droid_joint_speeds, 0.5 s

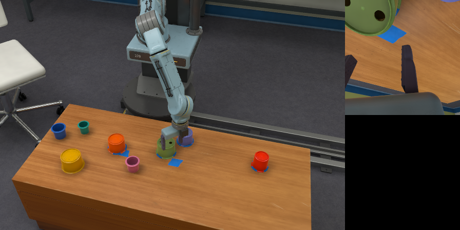R joints -14 71 23 80 -49 42 -2, 589 271 484, 1 0 -100, -71 71 -1, 72. Torso joints 306. Base. Camera 1645 521 1582, -73 -19 -66, -26 97 0

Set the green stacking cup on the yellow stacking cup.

[0.14, -0.23, -0.03, 0.53, -0.13, -0.32, -0.11, 0.00, 0.000, 0.000, 0.000, 0.000]
